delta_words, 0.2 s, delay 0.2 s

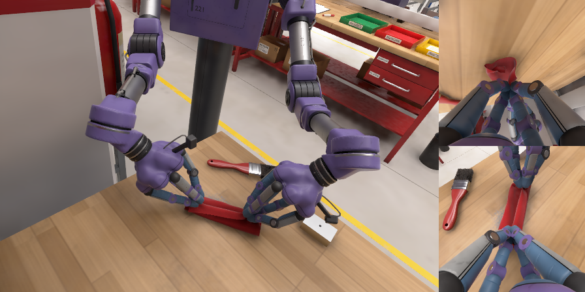R 27 559 440, 70 71 -4, -54 50 -68, 1, tips 0 -11 183, 9 -2 183, 3 10 183, -7 0 183. L 169 546 400, -60 80 -3, 30 19 -94, 1, tips 0 9 179, 13 -4 180, 2 -11 182, -6 -1 182. Camera 1506, 11 65 75, 99 -16 0

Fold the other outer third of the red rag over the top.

R left 1 down 1 away 3 ccw 1 close 1t500535477i452502465m497453465r546500467 L right 4 down 7 away 13 tipnear 3 cw 12 tipright 3 close 1t500475483i463504473m498541468r542501469
